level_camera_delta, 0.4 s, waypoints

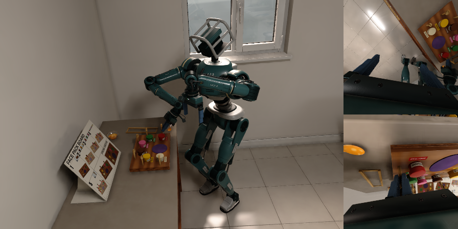R -144 947 1548, -63 76 -16, 25 0 -97, 8. L 52 666 1196, 0 100 0, -59 0 81, 110. Base. Camera 1017, -4 47 88, 100 9 0

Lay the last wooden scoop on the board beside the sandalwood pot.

R501510500500500500492 L500500500
